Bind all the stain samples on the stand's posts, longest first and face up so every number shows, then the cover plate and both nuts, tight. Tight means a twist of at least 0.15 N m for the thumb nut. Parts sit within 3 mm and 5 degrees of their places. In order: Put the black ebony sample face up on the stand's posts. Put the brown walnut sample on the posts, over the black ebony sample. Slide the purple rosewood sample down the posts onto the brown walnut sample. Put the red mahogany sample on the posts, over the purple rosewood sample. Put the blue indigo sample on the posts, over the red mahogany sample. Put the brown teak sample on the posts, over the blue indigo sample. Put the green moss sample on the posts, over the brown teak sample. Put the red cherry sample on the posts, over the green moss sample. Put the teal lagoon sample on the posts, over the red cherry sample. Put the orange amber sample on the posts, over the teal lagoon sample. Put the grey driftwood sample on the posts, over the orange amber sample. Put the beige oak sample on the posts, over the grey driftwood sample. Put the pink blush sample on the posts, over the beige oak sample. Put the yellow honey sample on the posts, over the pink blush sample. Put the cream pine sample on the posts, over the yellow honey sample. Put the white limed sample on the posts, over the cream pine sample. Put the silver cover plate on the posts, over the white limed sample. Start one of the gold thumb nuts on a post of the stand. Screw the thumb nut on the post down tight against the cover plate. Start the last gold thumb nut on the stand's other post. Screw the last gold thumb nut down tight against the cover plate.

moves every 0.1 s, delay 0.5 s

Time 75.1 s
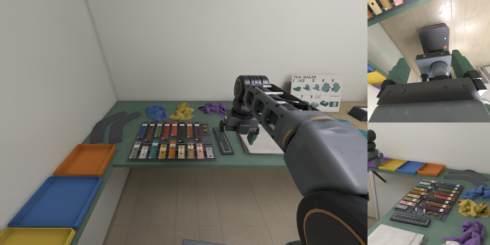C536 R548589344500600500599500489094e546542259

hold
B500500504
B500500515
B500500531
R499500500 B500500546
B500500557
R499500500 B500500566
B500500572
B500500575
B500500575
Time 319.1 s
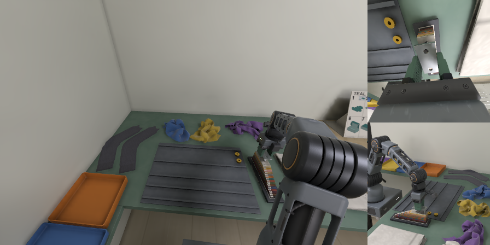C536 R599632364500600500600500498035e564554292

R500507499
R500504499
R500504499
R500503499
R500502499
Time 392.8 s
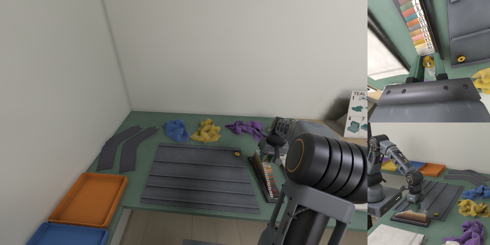C536 R599635359500600500402500518024e563552290

hold
R500501500500494500500
R500501500500483500500
R500500500500469500500
R500499500500455500500
R500499500500447500500
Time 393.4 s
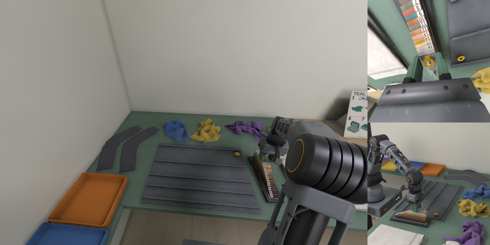C536 R599635359500600500402500518032e563552290

R500500500500445500500
R500500500500445500500
R500500500500445500500
R500500500500445500500
R500500500500445500500
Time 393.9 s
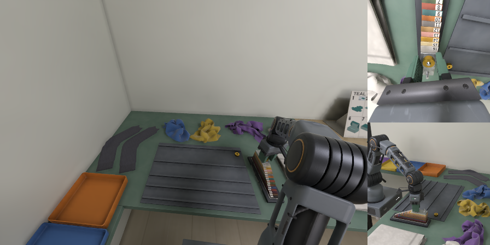C536 R599635359500600500406500466032e563552290

R501500500500444500500
R501500500500444500500
R500500500500445500500
R499499500500445500500
R499499500500445500500
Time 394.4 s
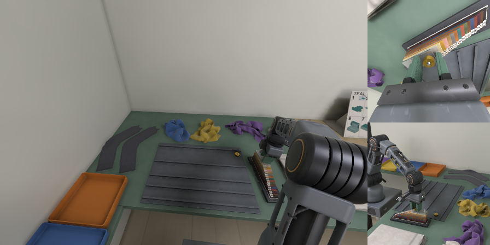C536 R599635359500600500488500401032e563552290

R500499500500445500500
R500500500500445500500
R500500500500445500500
R500500500500445500500
R501501500500445499500
